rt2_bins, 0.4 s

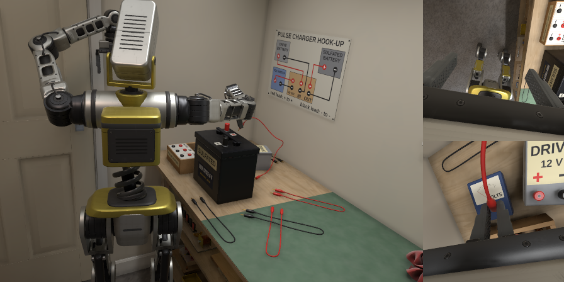R 557 -555 193, 19 -34 -92, -98 -10 -16, 11. L 397 72 484, 0 0 -100, 0 -100 0, 110. Base. Camera -1110 -7 754, 91 -22 -35, -20 -98 7

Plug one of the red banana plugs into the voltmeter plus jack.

0 154 145 119 82 136 148 255 128 128 128 128 128 128 0 128 128 128
